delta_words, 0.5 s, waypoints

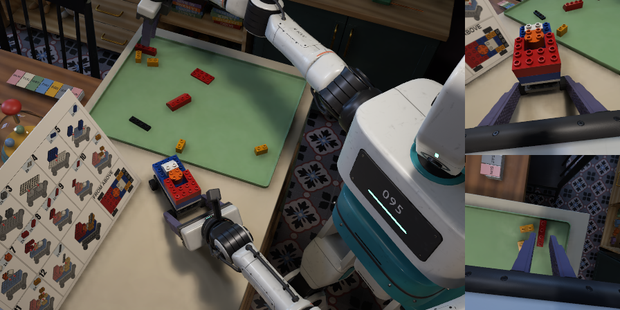R -186 1047 1167, -20 98 7, 32 -1 95, 28. L -48 1091 627, -39 64 66, 86 0 51, 89. Base. Camera 1110, 4 81 59, 100 -5 0

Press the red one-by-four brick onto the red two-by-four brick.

R down 41 tipaway 0 L right 0 tipaway 0 close 10 B500500500
